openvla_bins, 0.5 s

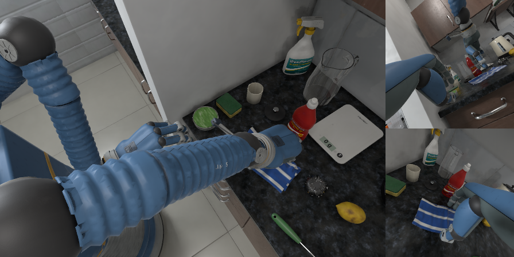R 251 93 824, 9 47 88, 88 -45 15, 100, tips 26 12 198, 42 138 200, 11 138 199, -18 65 107. L -41 50 868, 72 -8 69, -47 68 56, 34, tips 26 -45 198, 42 -105 200, 11 -104 199, -19 -64 106. Camera 865, -10 -48 -87

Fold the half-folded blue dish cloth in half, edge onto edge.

132 129 131 135 162 192 166 128 128 128 128 128 128 128 128 128 128 128 128 128 128 128 128 128 128 56 128 128 128 128 128 128 128 128 128 128 128 128
